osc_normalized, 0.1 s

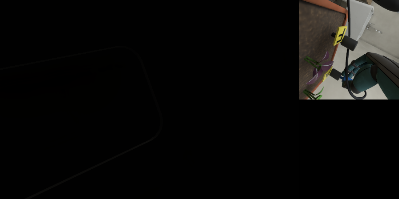R 732 282 971, 91 12 -40, -14 99 -2, 7, tips 7 28 104, 20 46 106, 4 49 105. Base. Camera -14 125 1544, 71 -32 -63, -41 -91 0

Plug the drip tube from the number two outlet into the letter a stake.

[0.000, 0.000, 0.000, 0.000, 0.000, 0.000, 0.75, 0.000, -0.050, 0.013, 0.002, 0.046, 0.008, 0.000, 0.032, 0.006, 0.000, 0.000, 0.000]
